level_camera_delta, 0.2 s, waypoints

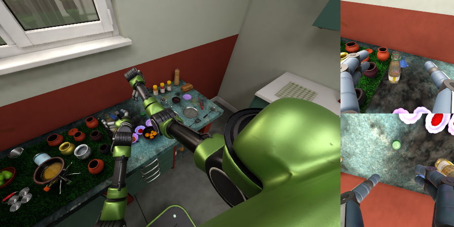R -227 612 734, -21 97 9, -41 0 -91, 65, tips 0 -42 145, 12 40 147, -12 40 147. L -338 580 505, -75 25 61, 63 0 77, 106, tips 0 62 146, 12 -61 147, -12 -61 147. Camera 821, 0 74 67, 100 0 0

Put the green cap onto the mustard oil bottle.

R500528500500500500501t500500500i500500500m500500500 L500529500t500500500i500500500m500500500
